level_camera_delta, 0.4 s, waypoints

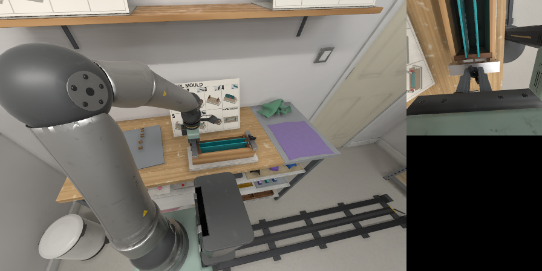R -45 527 426, 0 100 1, 15 0 -99, 16. Base. Head -100 48. Camera 1525, 0 74 67, 100 0 0

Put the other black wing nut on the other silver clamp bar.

R500502500500500500484 E500500
